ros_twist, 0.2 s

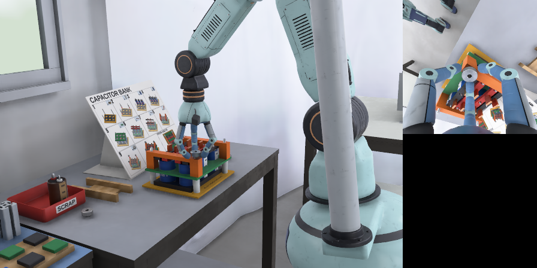R 361 -28 132, 0 0 -100, 100 5 0, 37, tips 0 -27 146, 23 13 146, -23 14 146. Base. Camera -218 948 493, 48 -84 -26, -87 -49 -2

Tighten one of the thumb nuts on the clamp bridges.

twist: {linear: {x: 0.000, y: 0.000, z: 0.000}, angular: {x: 0.00, y: 0.00, z: 2.28}}
gripper: {position: 0.037}
thumb: {thumb_x: 0.000, thumb_y: 0.000, thumb_z: 0.000}
index: {index_x: 0.000, index_y: 0.000, index_z: 0.000}
middle: {middle_x: 0.000, middle_y: 0.000, middle_z: 0.000}
cmd_vel: {linear: {x: 0.000, y: 0.000}, angular: {z: 0.00}}
